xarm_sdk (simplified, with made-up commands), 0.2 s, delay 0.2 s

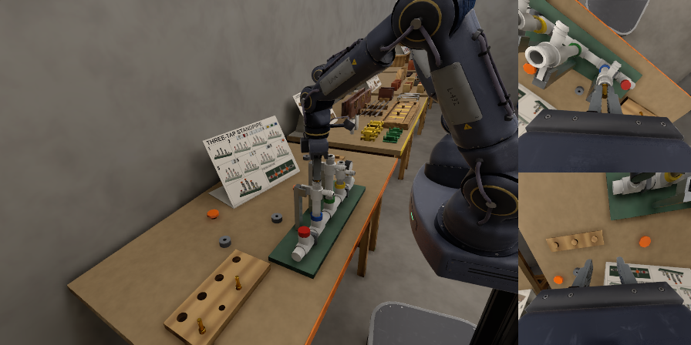R 522 -361 242, -1 0 -100, 23 97 0, 44. L 444 72 245, 0 0 -100, -34 94 0, 9. Base. Camera 281 785 628, 39 -80 -45, -91 -40 -9
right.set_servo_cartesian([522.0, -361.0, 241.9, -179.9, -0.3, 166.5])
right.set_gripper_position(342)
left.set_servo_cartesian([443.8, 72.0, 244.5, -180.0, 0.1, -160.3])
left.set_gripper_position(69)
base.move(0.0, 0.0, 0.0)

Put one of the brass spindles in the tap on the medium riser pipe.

right.set_servo_cartesian([521.9, -361.0, 241.8, -179.8, -0.3, 166.5])
left.set_servo_cartesian([442.7, 72.8, 244.6, -179.9, 0.2, -160.3])
left.set_gripper_position(200)
base.move(0.0, -0.1, 0.0)
